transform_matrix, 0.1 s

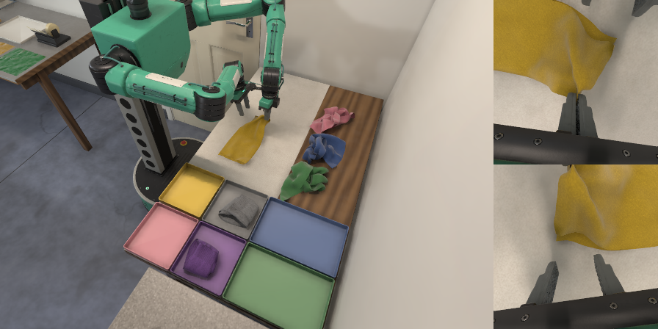R 438 108 75, 26 -1 -97, -5 -100 0, 50. L 564 84 97, -1 -4 -100, 3 100 -4, 2. Base. Camera 894 -853 1013, -26 56 -79, 91 42 0
right matrix: 0.965 -0.053 0.256 0.438 -0.052 -0.999 -0.013 0.108 0.257 0.000 -0.966 0.075; gripper: 0.050
left matrix: -0.999 0.032 -0.006 0.564 0.032 0.999 -0.038 0.084 0.004 -0.038 -0.999 0.097; gripper: 0.002
base: 0.000 0.000 0.000

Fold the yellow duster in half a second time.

right matrix: 0.962 -0.080 0.262 0.438 -0.073 -0.997 -0.036 0.110 0.264 0.016 -0.964 0.077
left matrix: -0.999 0.032 -0.005 0.564 0.032 0.999 -0.038 0.084 0.004 -0.038 -0.999 0.097; gripper: 0.005
